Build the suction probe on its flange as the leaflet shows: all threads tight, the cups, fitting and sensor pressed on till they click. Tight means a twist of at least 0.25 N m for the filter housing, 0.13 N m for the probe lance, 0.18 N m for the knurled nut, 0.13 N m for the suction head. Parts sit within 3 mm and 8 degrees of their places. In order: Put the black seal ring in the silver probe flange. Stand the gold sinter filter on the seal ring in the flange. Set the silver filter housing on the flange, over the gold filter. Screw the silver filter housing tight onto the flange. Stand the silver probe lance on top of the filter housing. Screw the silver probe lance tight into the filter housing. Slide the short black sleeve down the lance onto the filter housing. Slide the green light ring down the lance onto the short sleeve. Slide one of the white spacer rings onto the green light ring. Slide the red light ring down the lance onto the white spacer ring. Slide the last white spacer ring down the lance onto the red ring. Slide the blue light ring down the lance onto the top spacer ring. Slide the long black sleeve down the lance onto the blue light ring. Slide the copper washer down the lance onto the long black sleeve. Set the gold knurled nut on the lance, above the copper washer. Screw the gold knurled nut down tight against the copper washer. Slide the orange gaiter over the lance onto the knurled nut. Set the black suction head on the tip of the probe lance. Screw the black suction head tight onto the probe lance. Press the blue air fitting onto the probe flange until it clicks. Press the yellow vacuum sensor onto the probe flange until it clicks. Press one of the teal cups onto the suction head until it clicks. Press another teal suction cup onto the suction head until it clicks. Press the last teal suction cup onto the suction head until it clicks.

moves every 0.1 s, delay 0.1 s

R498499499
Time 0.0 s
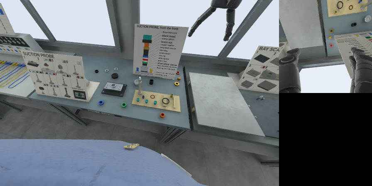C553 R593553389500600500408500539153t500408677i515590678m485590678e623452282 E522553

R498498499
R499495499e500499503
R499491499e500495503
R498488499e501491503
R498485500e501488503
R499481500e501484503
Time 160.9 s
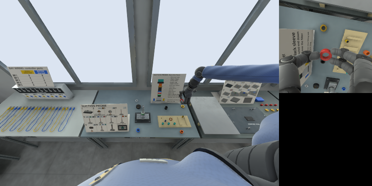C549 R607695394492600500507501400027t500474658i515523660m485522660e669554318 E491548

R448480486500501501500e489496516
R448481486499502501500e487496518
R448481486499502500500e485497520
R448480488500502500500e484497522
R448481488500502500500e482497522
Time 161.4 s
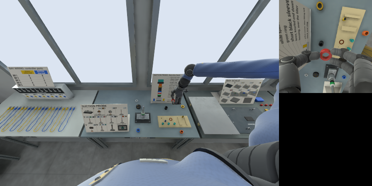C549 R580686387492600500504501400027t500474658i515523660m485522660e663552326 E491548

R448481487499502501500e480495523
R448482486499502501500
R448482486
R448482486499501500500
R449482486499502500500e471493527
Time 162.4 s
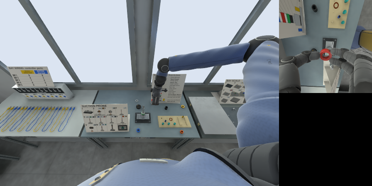C549 R527669374492600501497501400027t500474658i515523660m485522660e635547354 E491548

R459486485
R466488486
R473491488
R481494491
R490497494
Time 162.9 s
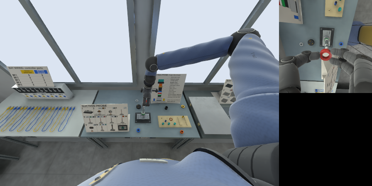C549 R509663368492600501497501400027t500474658i515523660m485522660e618543364 E491548

hold
hold
R499499499
hold
hold
R499499499500501500500i500494498m500495498
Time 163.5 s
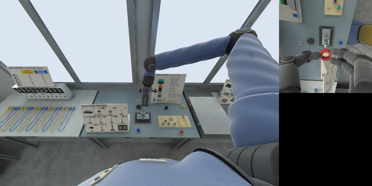C549 R507663367491600501497500400027t500474658i515523660m485522660e616543365 E491548

hold
R499499498500500500500
R499498498
hold
R499504499
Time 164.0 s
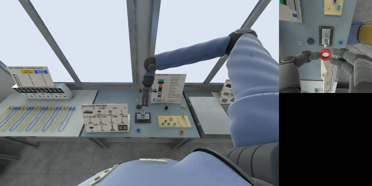C549 R507663367491600500497500400027t500474658i515523661m485522660e616543365 E491548

R499514498
R499522498
R499526498e499517501
R499527498e499517501
R499527498e500518500
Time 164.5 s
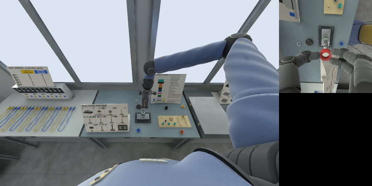C549 R507671367492600500497500400027t500474658i515523661m485522660e615548366 E491548

R499527499e501518500
R499528498
R499527499
R499528498
R500527499
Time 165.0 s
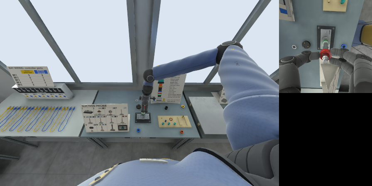C549 R507686367492600500497500400027t500474658i515523661m485522660e613558367 E491548

R500526498
R500523499
R499518499e500511499
R499511499
hold
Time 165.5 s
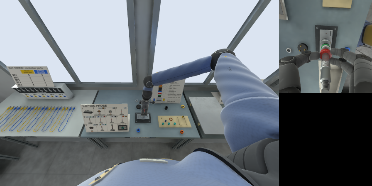C549 R508700367492600500497500400027t500474658i515523661m485522660e611567367 E491548

hold
hold
R499498499500502500500t500502500i500497499m500498499
R499499499500503500500t500500501i500499500m500499500
R499499499500503500500t500498500i500502500m500502500
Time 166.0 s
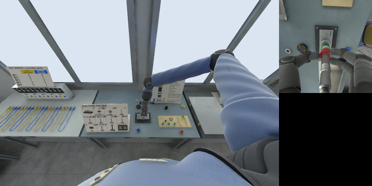C549 R507701367491600500496500400027t500473659i515523661m485522660e611567367 E491548

R499497499500503500500t500497499i500503500m500503500
R499490499t500496500i500505500m500504500
R499482498t500496500i500506500m500506500
R499473498t500498500
R500466498
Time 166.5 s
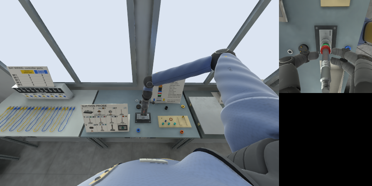C549 R507698367491600501492500400035t500469659i515527661m485526660e612566366 E491548

R500457499e506471499
R498452500500501499500i500500499
R490453507500502499500
R482462513499504499500t500501500
R475482525499506498500
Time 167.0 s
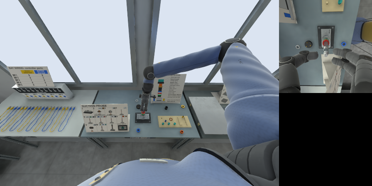C549 R506676368491600502490501400039t500468659i515529660m485530660e613552367 E491548

R472504535499508498500e469501514
R477522540500508498500
R486530540500509498500
R494536538501509498500
R498537537501509499500
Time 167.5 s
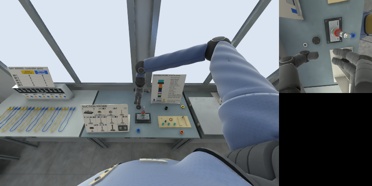C549 R496681385495600500477499403038t500469659i515529660m485530660e599555372 E491548

R499538536501509499500e483525504
R499540536501509499500e481525504
R496540536501509499500e478525504
R496540535501509498500
R494539534501509498500
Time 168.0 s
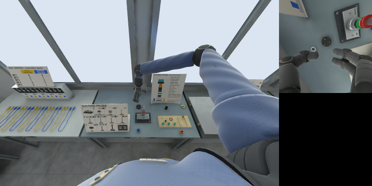C549 R495700405497600500461499408038t500469659i515529660m485530660e588566375 E491548

R494538532501508499500
R494532528501507499500
R494527523501506499500
R494520517501504499500
R495515511
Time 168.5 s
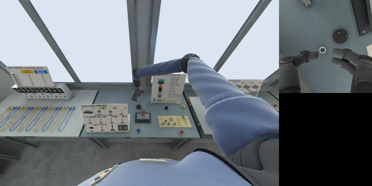C549 R492718421500600499449499414038t500469659i515529660m485530660e574578376 E491548

R497507505
hold
R500499499
hold
hold
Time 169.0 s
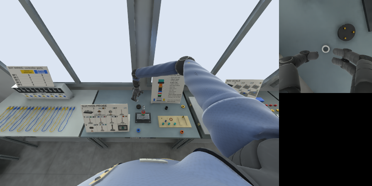C549 R491723425500600499448500415038t500469659i515529660m485530660e570581376 E491548

hold
hold
hold
R499499499
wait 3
R500508499
R500517499501501501500
R500523499e491515498
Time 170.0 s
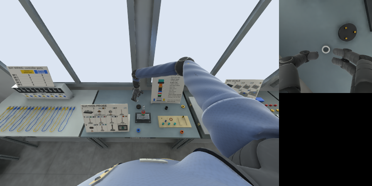C549 R491726425500600499448500415038t500469659i515529660m485530660e570582376 E491548

R500523499t500504500i500496500m500496500e491516497
R499519498t500505500i500495500m500495500e490513498
R499512498m500495500e493511498
R499504499t500503500i500495500m500495500
Rt500502500i500495500m500495500
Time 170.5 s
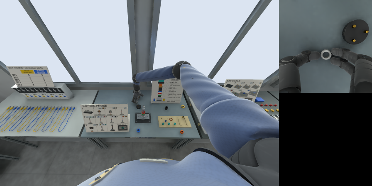C549 R491736424500600500447500415029t500474659i515525660m485525660e567589374 E491548

Rt500502500i500495500m500495500
Rt500503500i500495500m500495500
Rt500504500i500495500m500495500
Rt500499500i500495500m500499500
Rt500501498i500499499m500498498
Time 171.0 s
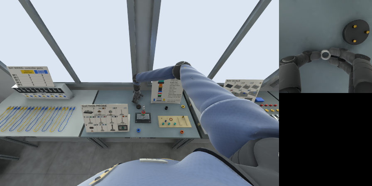C549 R491736425499600500447500415022t500476659i515519660m485520661e567589374 E491548

Rt500503497i500498498m500497497
Rm500497498
hold
R499494499t500505499i500497499m500496499
R499488499
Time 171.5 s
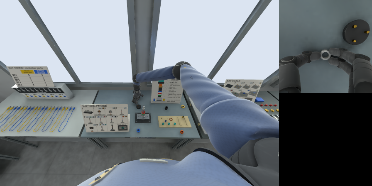C549 R491736424499600500447500415021t500476658i515519660m485520660e567589374 E491548

R500480495500499500500
R501474488500497500500i500496498
R503468481500495499500m500495498
R504463475500493499500i500495498
R505459471499492500500t500505498m500494498
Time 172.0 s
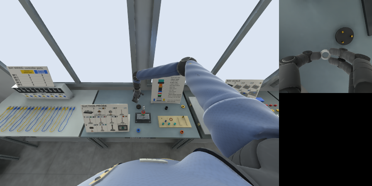C549 R492724419500600501451501413021t500476659i515519660m485520661e573582375 E491548

R507456470499491500500e524471501
R507455470499491500500e523470500
R507454469499491500500i500495497e522470499
R508454469499491500500
R509454469499491499500
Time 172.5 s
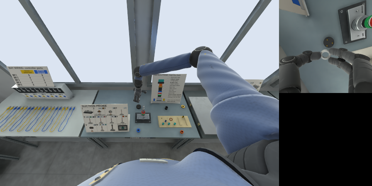C549 R496701404499600502466501406021t500476659i515519660m485519661e587567375 E491548

R509454469499491499500
R510456469498492499500
R510456468498491500500
R511458468499491500500
R511460466499492499500e518474493
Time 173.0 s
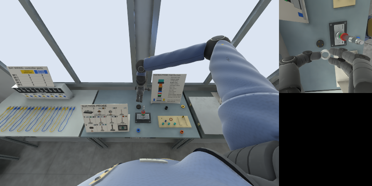C549 R501678388498600501481501402021t500476659i515519660m485519661e599553372 E491548

R511463465499492499500e516474493
R510470466499492499500e516481493
R509477468499493499500e513482494
R507489472498495499500e506480496
R504496479e501482498
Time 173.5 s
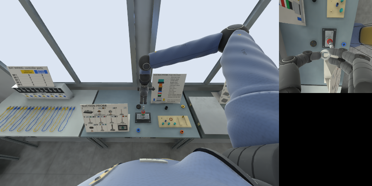C549 R507663372499600501495501400021t500476659i515519660m485519661e607540369 E491548

R502501486e502492499
hold
R500500498
hold
hold
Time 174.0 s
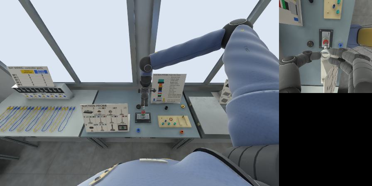C549 R508663367499600500496500400021t500476659i515519660m485519661e607535368 E491548

hold
R499508498500500501500
R499518498499500502500
R499525497499500502500
R498526498499499503500
R499527497e505520499
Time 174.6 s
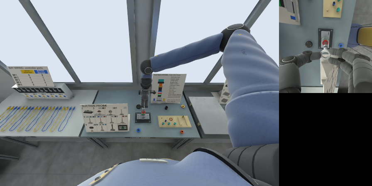C549 R508670367497600499496499400021t500476659i515519660m485519661e608541369 E491548

R499527498500500501500e501518501
R499527498e497519502
R499527499
R500529498
R500526498
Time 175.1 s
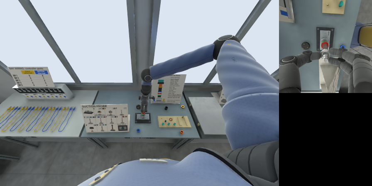C549 R508686367496600498497497400021t500476659i515519660m485519661e607552369 E491548

R499526499
R499526498
R499520499e498514500
R499514498e500508500
R499506499
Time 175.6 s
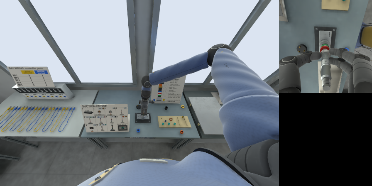C549 R508700366496600498496497400021t500476659i515519660m485519661e605561370 E491548

hold
hold
hold
R499499499500502500500t500502499i500497499m500497499
R499499499500503500500t500500499i500499500m500499500
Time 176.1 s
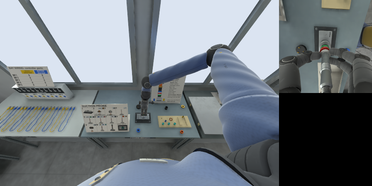C549 R508701366495600498496498400021t500476659i515519660m485519661e605562370 E491548

R500499499500503500500t500498500i500502500m500502500
R500497498500503500500t500497500i500503500m500503500
R499490498t500496500i500505500m500505500
R499481499t500495500i500507500m500508500
R499471499t500497500i500506500m500506499
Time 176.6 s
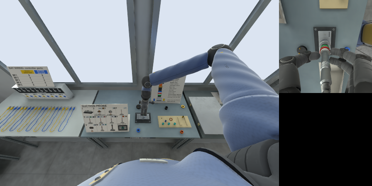C549 R508699366495600498492498400028t500473659i515522660m485523661e606562369 E491548

R499463499t500499500
R499454499e506470498
R497451498500500499500t500498500i500503500m500503500e502466499
R484461493500499499500t500497500i500504500m500504500
R471479487500497499500t500497500
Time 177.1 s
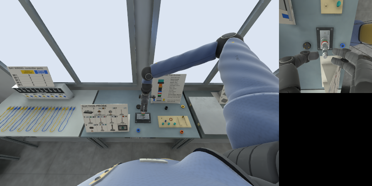C549 R507678366495600499492498400036t500470658i515528660m485529660e608549369 E491548

R470507478500495498500
R477528471500494498500
R489541467500494499500
R497544466501494499500e483534504
R502545467501494499500e485534502
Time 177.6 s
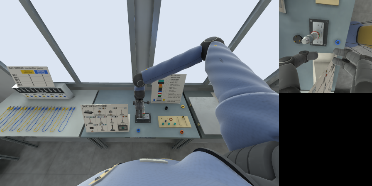C549 R497688353498600498501498400041t500468658i515531660m485531660e594554374 E491548

R501546467501493499500e486537501
R500546469501494500500e488537499
R498544471501494499500e487537499
R496539475501495499500e487535498
R495532479501497500500e490529497
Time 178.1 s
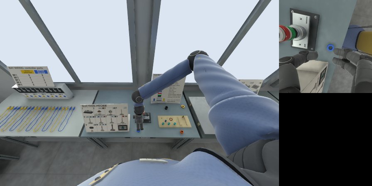C549 R496712338500600500512500401041t500468658i515531660m485531660e584572375 E491548

R496524484
R496517489
R497509494
hold
hold
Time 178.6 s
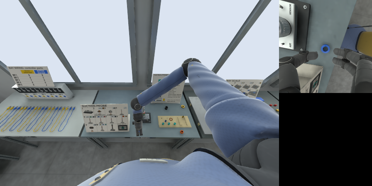C549 R495723332500600500514500401041t500468658i515531660m485531660e579583374 E491548

hold
hold
R500508500
R500519501
R500525500
R500525499500500500500t500506500i500495500m500496500
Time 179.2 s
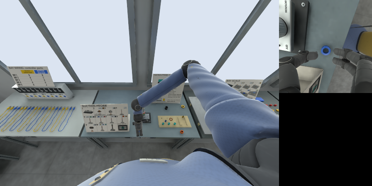C549 R495728333500600500514500401041t500468658i515531660m485531660e580586374 E491548

R500520499t500507500m500495500
R499513499i500495500m500495500e499507498
R499506500i500495500m500495500e499502499
R499501499i500495500m500495500
Rt500496500i500495500m500499500
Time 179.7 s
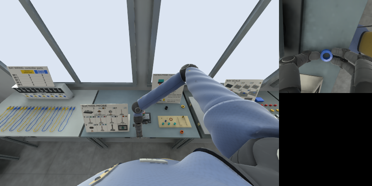C549 R495736333500600500514500401029t500474658i515525660m485526660e578592372 E491548

Rt500498499i500499499m500499499
Rt500502499i500499499m500499499
Rt500505498i500499498m500497498
Rt500502499i500499499m500498499
Rt500501499
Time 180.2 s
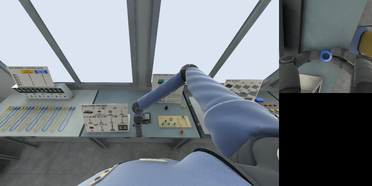C549 R495736333500600500514500401028t500474658i515523660m485524659e579592372 E491548

R499498499i500498499
R499492499t500503499i500497499m500496499
R500485499t500503500
R501477504
R501470509500501499500t500504499
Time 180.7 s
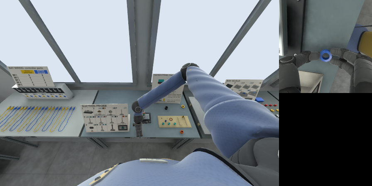C549 R495732333500600500514500401027t500473658i515522659m485523659e579591372 E491548

R501463513500502499500i500497500m500496499
R500457517500503500500t500505498e511464506
R499453518500503500500i500496499m500495499
R500451519499503499500m500495498
R500450518499503499500t500505498i500495498m500494498
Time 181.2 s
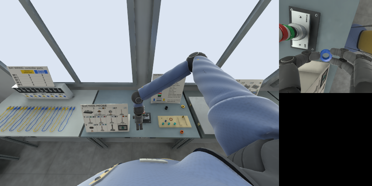C549 R496711341499600500510500400026t500474658i515522660m485523660e583575375 E491548

R500450519500503499500
R500450519500503499500e511462500
R502451519500504499500
R503450520500504500500
R506453520500503500500e519464494
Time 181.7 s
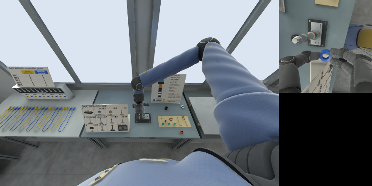C549 R497686352500600500503500400026t500474658i515522660m485523660e590556375 E491548

R510455522500503499500e520462493
R512459522499503499500
R514467521499503500500
R516478518500502500500
R516489514
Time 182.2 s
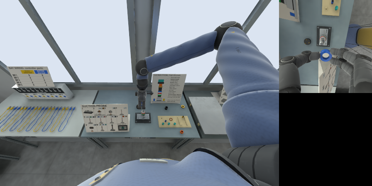C549 R503665364499600500498500400026t500474658i515522660m485523660e601538371 E491548

R512496510
R506500504
R501500500
hold
hold
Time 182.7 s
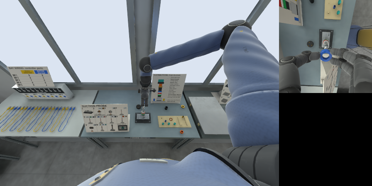C549 R508664367499600500498500400026t500474658i515522660m485523660e606536369 E491548

hold
R499508498
R499518498
R499525498e498517502
R499526498e498517502
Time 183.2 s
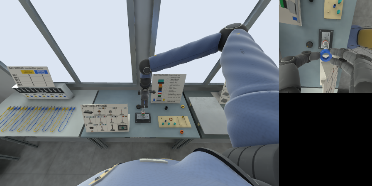C549 R508669367500600500498500400026t500474658i515522660m485523660e606539369 E491548

R499527497e498519502
R499527498
R499528498
R499527499
R500527499
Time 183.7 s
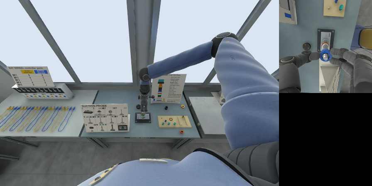C549 R508684367500600500498500400026t500474658i515522660m485523660e604549371 E491548

R500527499
R500527498e497519500
R499525498e498517500
R499519498e499515499
R500514499e501510499
